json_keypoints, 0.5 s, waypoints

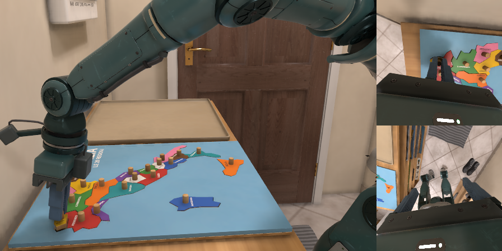R 332 -120 331, 0 0 -100, 0 -100 0, 110. L 241 727 45, 12 15 -98, 78 -63 0, 10. Base. Camera -314 849 375, 77 -55 -32, -59 -81 0
{"right": {"points": [331.6, -120.1, 451.1, 331.5, -55.0, 331.1, 331.5, -185.0, 331.1]}, "left": {"points": [226.4, 709.2, 162.8, 252.9, 717.8, 45.1, 229.2, 737.0, 45.1]}, "base": [0.0, 0.0, 0.000]}

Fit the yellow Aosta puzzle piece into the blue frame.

{"right": {"points": [331.4, -119.9, 451.3, 331.4, -54.9, 331.4, 331.4, -184.9, 331.3]}, "left": {"points": [227.7, 709.6, 159.5, 250.3, 721.3, 41.8, 234.5, 734.1, 41.8]}}
